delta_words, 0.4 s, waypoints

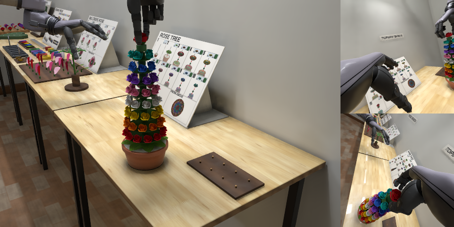R -72 124 764, 0 100 0, 3 0 100, 44, tips 15 17 124, 23 77 125, 5 76 125, -11 40 66, -27 38 60. L -284 210 1095, 59 75 -31, -81 56 -17, 96, tips 15 12 123, 26 -105 124, 5 -106 125, -16 -106 122, -40 -102 103. Base. Camera 468, 0 39 92, 100 0 0

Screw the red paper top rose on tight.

R up 1 near 3 ccw 27 open 1t500500500i500499500m500500500r500501500l500500500 L right 0t500500500i500500500m500500500
